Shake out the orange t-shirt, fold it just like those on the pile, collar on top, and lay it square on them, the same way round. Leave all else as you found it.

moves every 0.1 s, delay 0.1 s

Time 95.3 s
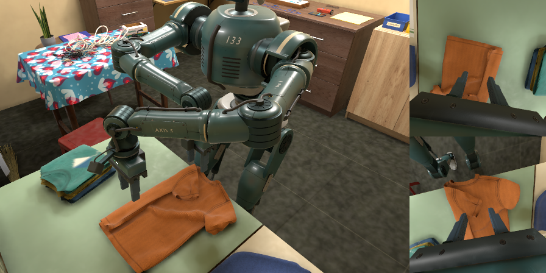C537 R495652412499600500566501425048e442589464 L451650383494600495434500575044e528587372

B500513500
B500520500
B500526500
B500530500
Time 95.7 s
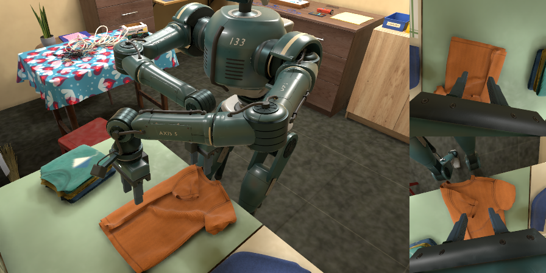C537 R498653408500600500566501425048e445589460 L454650379494600495434500575044e531587368

B500533499
B500534499
B500533500
B500531500
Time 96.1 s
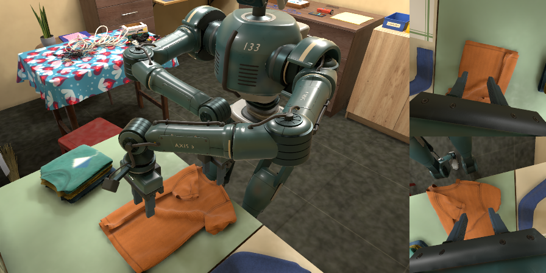C537 R508653398499600500566501425048e454589450 L463650368494600495434500575044e540587358

B500527500
B500521500
B500515500
B500509500
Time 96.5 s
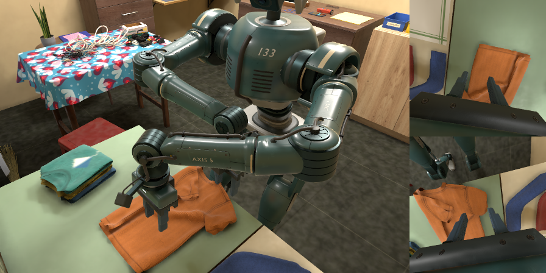C537 R516653389499600501566501425048e462589441 L471650359494600496434499575044e548587349

hold
hold
hold
hold
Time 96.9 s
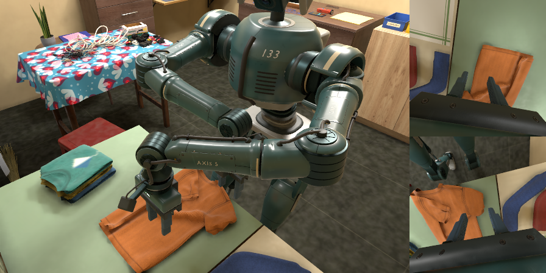C537 R517653387499600500566501425048e464589439 L473650358494600495434499575044e550587347

hold
R500505499 L498507498500500500497
R501512497500500500496 L495515496500500500495
R502520494 L492525494
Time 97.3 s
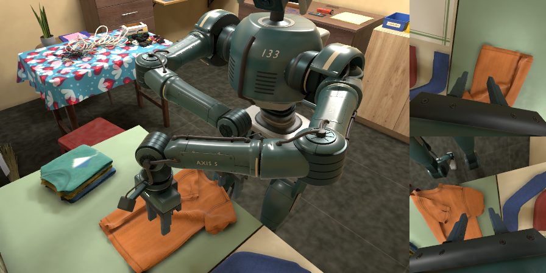C537 R517653387499600500566501425048e464589439 L472651358494600495434500575041e549587348

R502527492500500500497 L490532492
R502531493 L489538491
R502532493 L490539492500500499495
R501531494 L492536494
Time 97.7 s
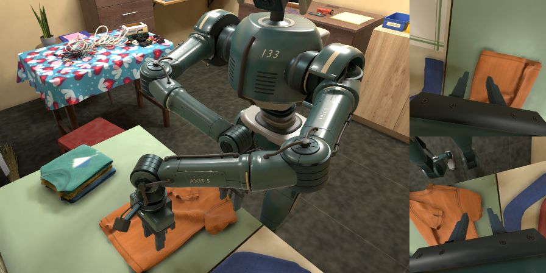C537 R518664384500600501566501425042e467595437 L468664354494600496434500575039e545595350

R501528496 L494531495e490514509
R500524498499500500500 L497525497
R500521499499500499497 L499520500
R500519500 L500517500
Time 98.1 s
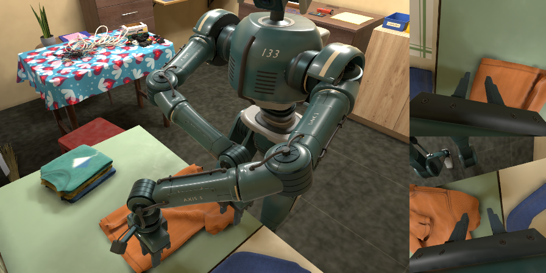C537 R518676382500600501566501425042e470602436 L466678352495600496434500575034e540602354

R500517501500500500500 L500515500
R500513500 L500511500
R500509500 L500507500
R500505500 L500504500
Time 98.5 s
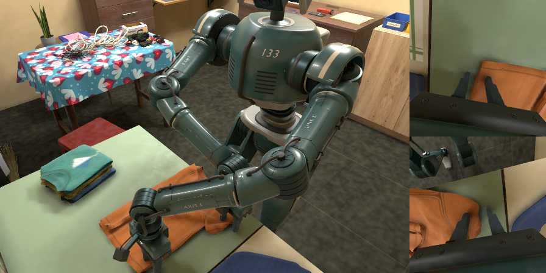C537 R518684382500600500566500425039e472606437 L466684352495600495434500575034e540605356

hold
hold
hold
R500503500500500500481 L500502500500500500483
hold
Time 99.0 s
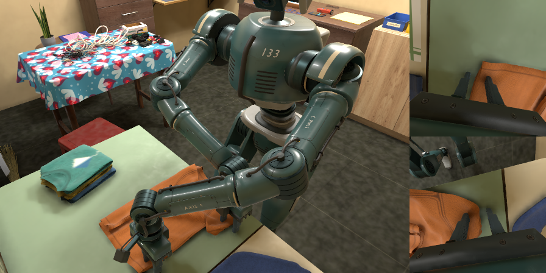C537 R518684382500600500566500425040e472606437 L466685352495600495434500575034e540606356

hold
hold
R500503500499500499497
hold
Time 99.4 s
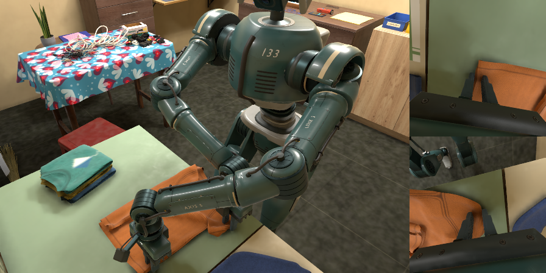C537 R518684382499600500566501425021e472606436 L465685353494600495434500575017e540606356

R500503500500500499491 L501502499500500500491
R500503500500500500491 L501502499500500500491
R500504500500500500495 L501502499500500499493
R500504500500500500495
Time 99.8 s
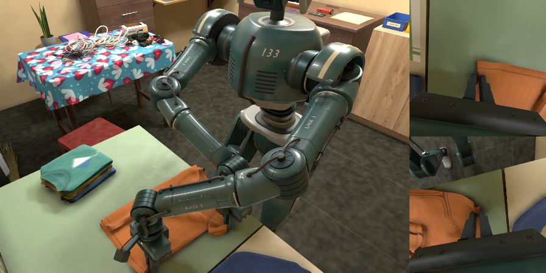C537 R518684382500600500566500425010e472606437 L465685352494600495434499575007e540606356

L501502499500500500495
hold
hold
R499503500500500500490
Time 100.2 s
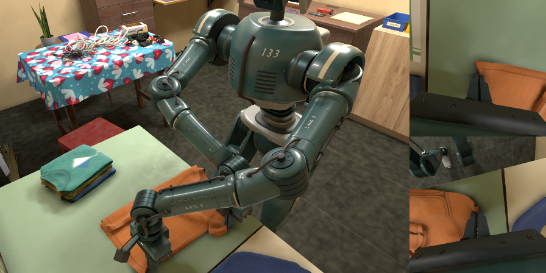C537 R519684382500600500566500425004e472606437 L466685352494600496434499575002e540606356

hold
hold
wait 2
R498497502500500499500 L500498500499500499500
R497490504 L499494501498500499500
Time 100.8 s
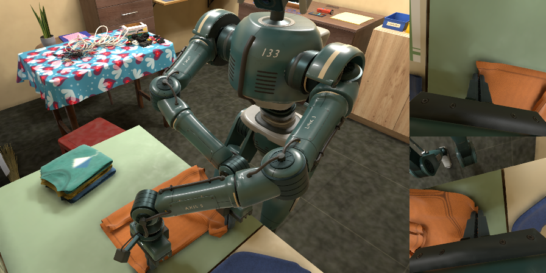C537 R519684382500600500566500425004e472606437 L466685352494600496434499575002e540606356

R495480506499500499500 L497489503497500499500
R494473508498500498500 L497485504497499499500
R492472509498500498500 L496485505496499499500
R491475510498500498500 L495487505495500498500
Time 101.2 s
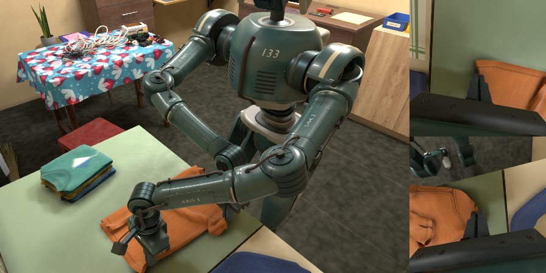C537 R517676385502600498566497425004e466602439 L465681353496600492434503575002e539603356

R490480513497500497500 L494490506495500498500
R488484515496500496500 L493492507494500498500
R484487518496500496500 L492494509493500497500e483492512
R482489521495500495500 L491496511492500496500
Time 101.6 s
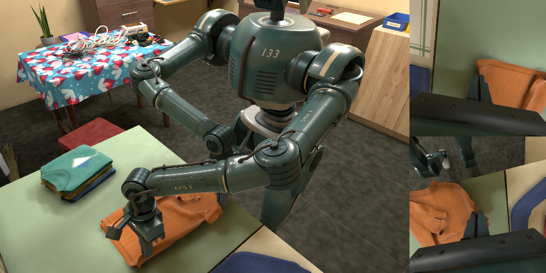C537 R512667390506600493566491425004e457597446 L462676356498599484434511574002e535601358

R481491522495500495500 L491496511492499496500
R481494521495500495500 L491497510492499496500
R482500520494500495500 L492500509492500496500
R483505520494500494500 L493502509492500496500
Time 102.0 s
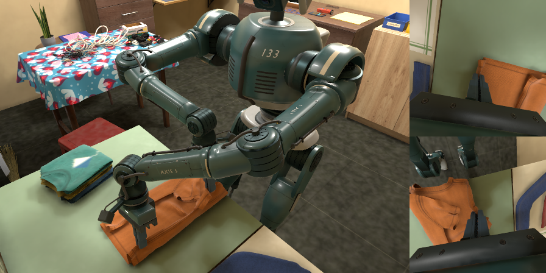C537 R504663399513598485565481426004e444595459 L458674360504596473434523572002e527599365

R483509520495499494500 L493504509492500496500
R483512519494499495500 L492505508493499497500
R485514517494500495500 L493506507493499497500
R487515515495500495500 L494507506493500497500
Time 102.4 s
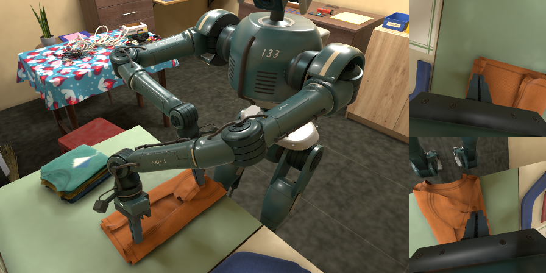C537 R497666408521595476563469429004e436599476 L455676364509592462435534568002e520601375

R488515513496500496500 L495508506493500497500
R489516512495500496500 L496508505494500497500
R491518510495500496500 L496508505494500498500
R493518508496500496500 L497508505495500498500
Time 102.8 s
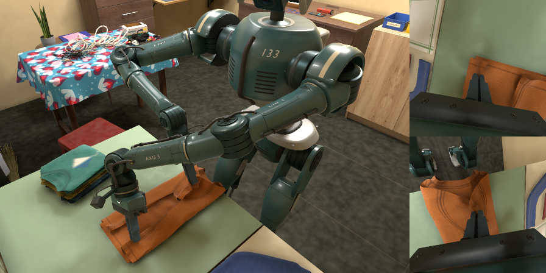C537 R491673414527591469561459432004e434603489 L453679367513587453437544564002e516605385

R494515506497500497500 L498507504496500498500
R496510504 L498504502497500499500
R498505502499500499500
L500501500
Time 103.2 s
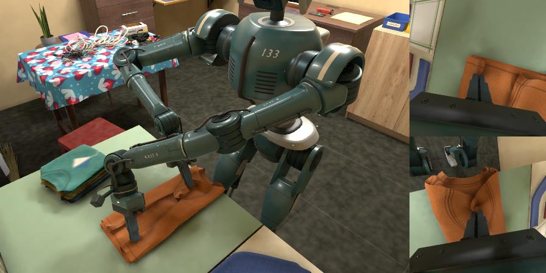C537 R489679416531589465559454434004e434607496 L451682368515584448438549561002e513609394

hold
hold
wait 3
L499500500
hold
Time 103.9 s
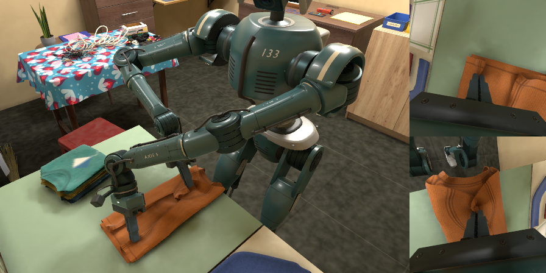C537 R489679416531588465559453434004e434607496 L451682368515584448438549561002e513609394

L500501501
hold
hold
hold
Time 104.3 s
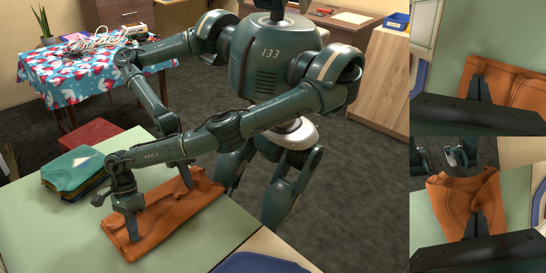C537 R489679416531588465559453434004e434607496 L451682369515584448438549561002e513609394

R500501501 L499500501501500501500
L498501502503500502500
R499502501501500501500 L496501502505501504500
R499503501 L496501503506501505500
R499503501502500502500 L496501503505501505500
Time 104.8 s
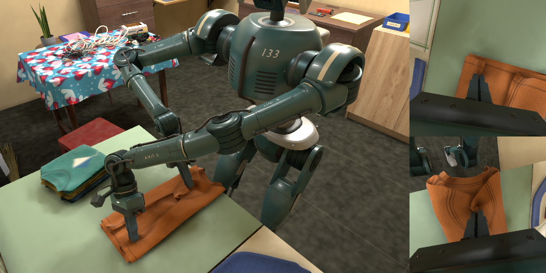C537 R489680417531589465559454434004e434607496 L450683369512586451437545563002e514608391

R499502502502500502510 L497501504504501504510
R499500501502500501509 L497500503
R499498501501500501521 L498498501501500500516
R499497500501500502500 L499497502
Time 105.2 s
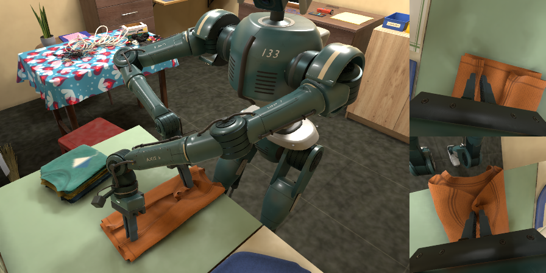C537 R488681417529590468560457433013e434607495 L449683371507590456435537566012e515607387

R500495500502500502500 L499496501
R500492500503500502500 L499494502501500501500
R500489500504500503500 L498491502502500502500
R500486499504500504500 L498488503503500502500
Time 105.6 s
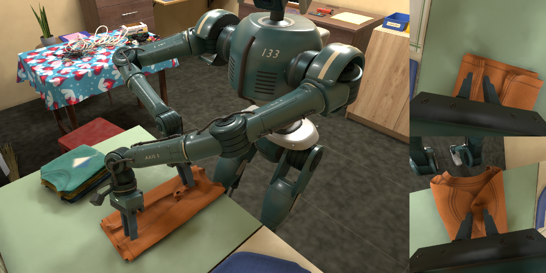C537 R488678418526592470561460431025e433606494 L449681371507590457435537567024e515606387

R500484499504500504500 L499486503504500502500e503486488
R500484498505500504500 L499484503505501503500
R501486497506500504497 L500484503505501503503
R502489496506500505500 L503483503506500503500
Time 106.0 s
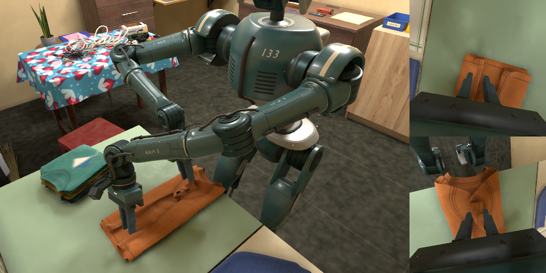C537 R488672417521595477563469429025e433601489 L448675373503593462434530569024e517601381

R503492495506500506500 L506482502507500503505
R505493492506500506500 L509481501508501504500
R507494489507500506495 L511480500509501504503
R507494488507500506500 L513480499509501504500
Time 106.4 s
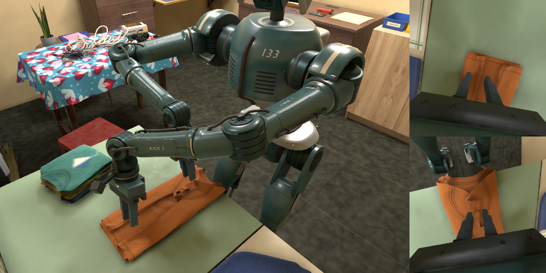C537 R489668415513598485565481427022e435597479 L450667374498596472434520572030e522595371

R508494488507500506500 L514480499509501504504
R508496489506501506500 L514482499508500503500
R507497489505500505496 L512484499507500503503
R505498492504500503500 L509489499506500502500
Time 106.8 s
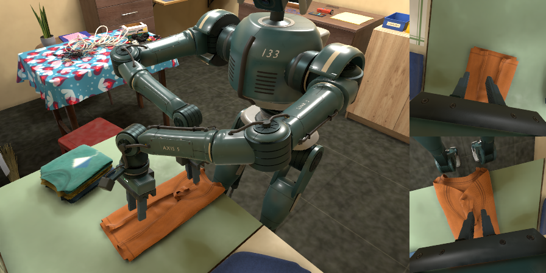C537 R492666410504600496566494425017e440594466 L456659373492598484434506574037e532591360

R503498495503500502500 L506493499504500501500
R501499498 L503497500e503496497
Re501497498 Le500496500
hold
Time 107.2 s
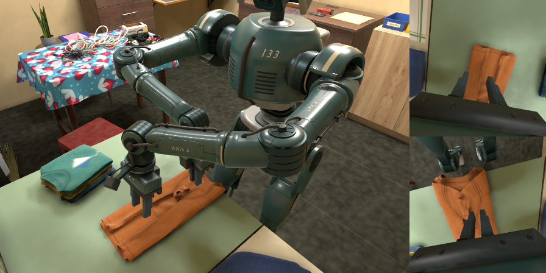C537 R494665407500600500566500425013e444594461 L459655373490599490433500575040e536590356

hold
hold
hold
R500505499
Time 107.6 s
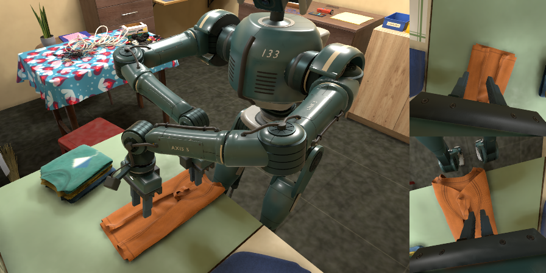C537 R494665407500600500566500425013e444593460 L459655373490599490433501575040e536590356

R500512498
R499519497
R499524496
R499526496
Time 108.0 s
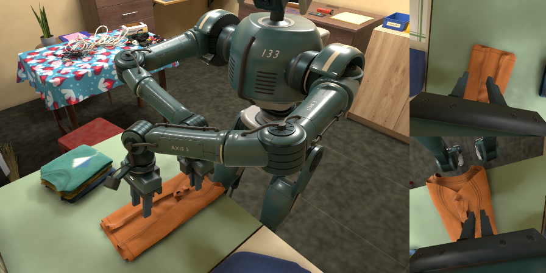C537 R494671406500600500566500425013e444595460 L459655373490599490433501575040e536590356

R499523497
R498519499
R498514502
R496507505499500500500
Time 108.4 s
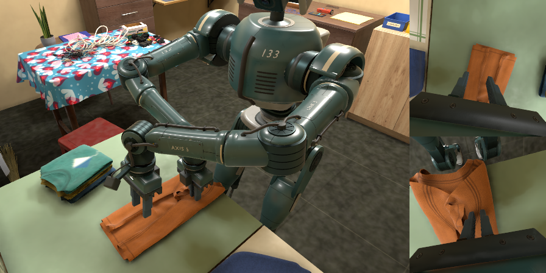C537 R493680405500600500566500425013e446601459 L459655373490599490433501575040e536590356

R493502508498500499500
R490500511497500498500
R488499513497500497500
R488499514498500497500
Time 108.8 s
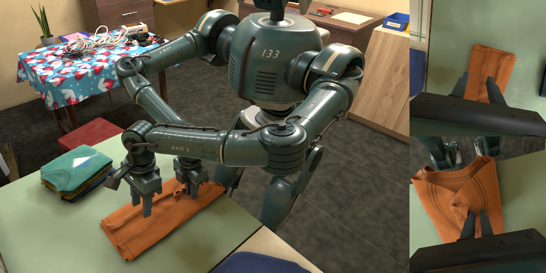C537 R490682409502600497566496425013e443602463 L459655373490599490433500575040e536590356

R488500514498500498500
R488500514
R488500514
R487500514
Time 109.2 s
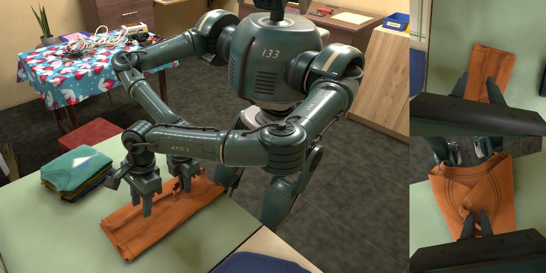C537 R485681415505600494566493425013e438601473 L459655373490599490433500575040e536590356

R487501514
R488501514
R489501512
R492500509
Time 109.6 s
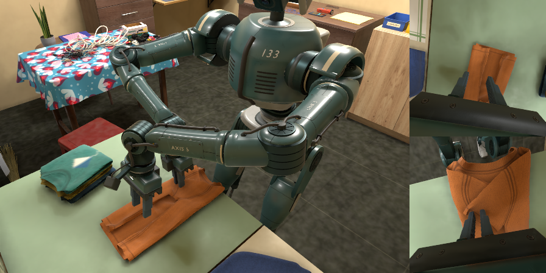C537 R479682421505600495566493425013e435600480 L459655373490599490433500575040e536590356

R494499507
R496493505501500501500
R499487504
R502482504502500502500
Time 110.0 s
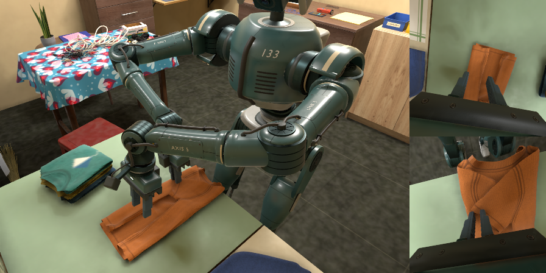C537 R477680424504600495566494425013e434599484 L459655373490599490433501575040e536590356

R503482505502500502515
R505485503502500501500
R507490501502500501526
R511492498
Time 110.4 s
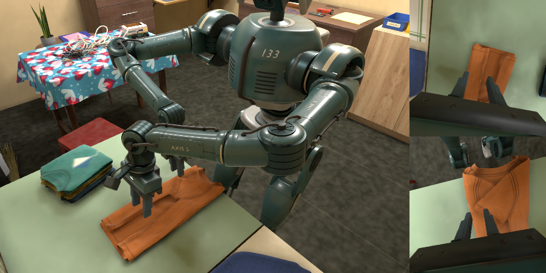C537 R479673426502600498566497425031e434595484 L459655373490599490433501575040e536590356

R513493496501500501523
R515494495e504495485
R517494494501500500522
R517495493
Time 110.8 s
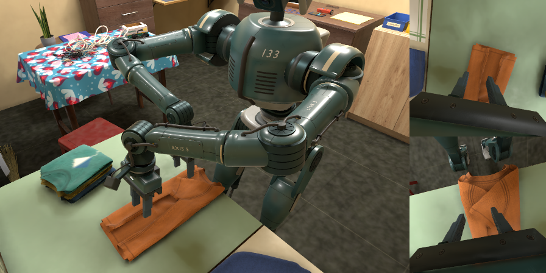C537 R485670424501600499566499425063e435593478 L459655373490599490433501575040e536590356

R516496493500500501522
R515497494
R513497494500500500522
R510498495
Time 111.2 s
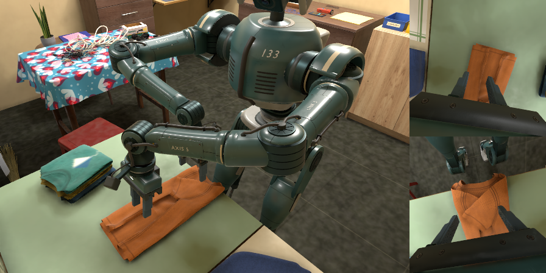C537 R491668421500600500567500425094e438593471 L459655373490599490433501575040e536590356

R506499497
R503499499
hold
R500500500
hold
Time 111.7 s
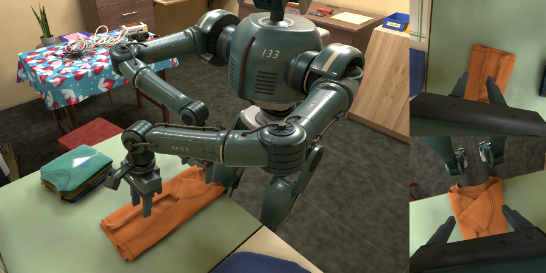C537 R494667420500600500566500425105e439593468 L459655373490599490433501575040e536590356

R500501500 L500500500501501500500
R500506500 L501500499501502500500
R500512500 L501501498501504500500
R500519500 L502501496501508500500
R500524500 L503501495501511500500
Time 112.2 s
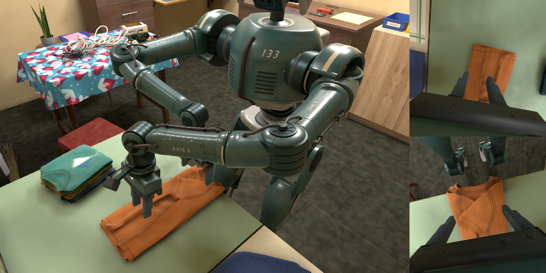C537 R494670420500600500566500425105e439594468 L459655373490599492436500577040e536590356

R500525500 L503502495502512500500
R500522500 L503502495502513499500
R500517500 L503502494502513499500
R500513500 L503502495502512500500
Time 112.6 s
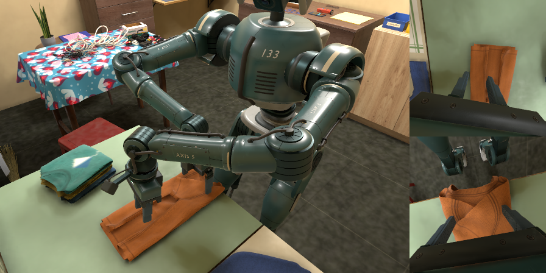C537 R494680420500600500566500425105e440600467 L461656371489599496450498587040e539591354

R500509500 L502501496501508500500
R500506500 L501500497500505500500
L501500498500503500500
R500503500
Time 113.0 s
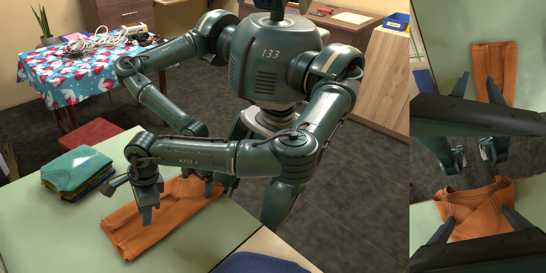C537 R494684420500600500566500425105e441603467 L461656369489599499463497593040e541592353

L500501500
hold
hold
R501503502 L499500499500501500500
R503503503 L499500499500503500500
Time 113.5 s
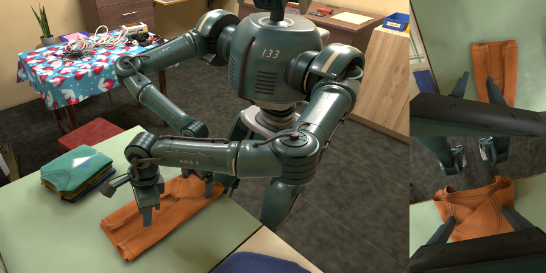C537 R494684420500600500566500425105e441603467 L462656369489599499464496593040e541592353

R506503506501500500500 L499500499500505500500
R508503508 L500500498501506501500
R509503509 L499501498501508501500
R509503509 L499501497500510501500
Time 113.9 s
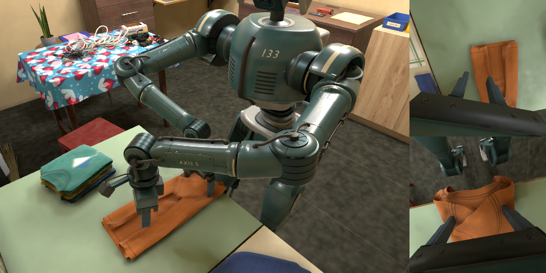C537 R496684421500600500566500425105e441603467 L461656368488599501470496595040e541592352

R507503507 L498501497500512501500e502498499
R505503506 L499501497500514501500
R504502504 L499501496501515501500
R502500502 L498501496501515502500
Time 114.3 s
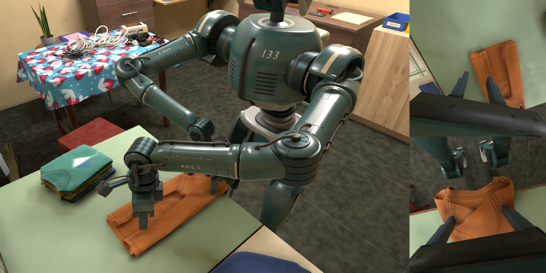C537 R498684424500600499566500425105e441604467 L461657367487599503487495599040e542592352

R500492502 L498502496501515502500
R499484501500501499500 L498502496500515502500
R497477499499503499500 L499501496500515502500
R496476499499503499500e495482505 L499501497501514502500
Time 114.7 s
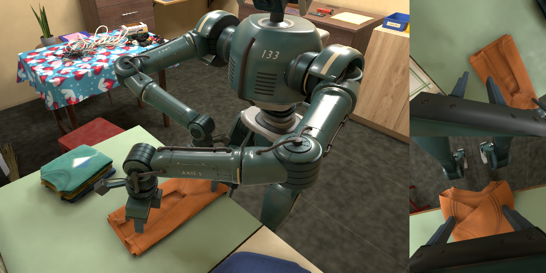C537 R499680424500600500566499425105e441602467 L460658365485599507510494599040e542594352

R497484499e497487503 L499501498501509501500
R499495500 L499500499500503500500
R500500501
L500500500
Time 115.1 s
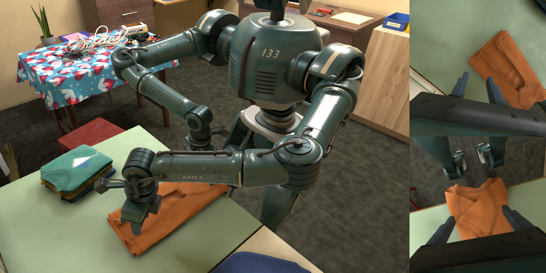C537 R497674424501600499564498423105e439597469 L460658364485598510524494597040e542595352

R500500500500501500493
R498499499500502500500
R495498499500503500489 L500501500500501500500
R490496498499505499500 L500501500500502500500
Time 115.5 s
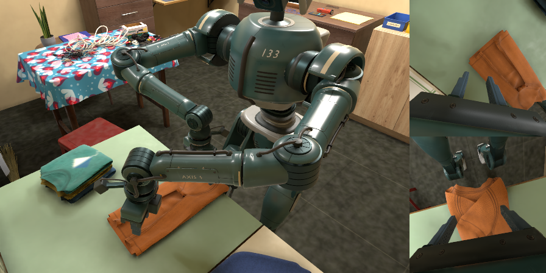C537 R497674424501600499563498422098e439597469 L460658364485598510524494597040e542595352

R486494497499508498493 L499501500500502500500
R482492496499510498500 L498501500500503500500
R479491495499512498494 L499502500500504501500
R475489494499514498500 L499502500500504501500
